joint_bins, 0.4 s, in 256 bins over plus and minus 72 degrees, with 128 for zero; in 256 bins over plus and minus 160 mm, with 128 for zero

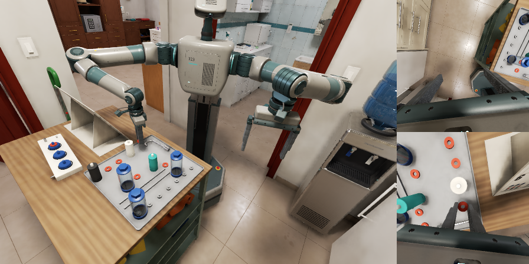R joints 90 52 -112 132 -106 74 -52, 438 -245 76, 0 0 -100, -72 -69 0, 30. L joints 95 55 -80 103 -84 103 -131, 587 346 297, 0 0 -100, 0 -100 0, 128. Torso joints 756. Base. Camera 1125 201 727, -79 -15 -60, -24 97 8

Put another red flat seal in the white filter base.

143 134 134 120 149 136 114 47 128 128 128 128 128 128 128 255 126 128 128 128
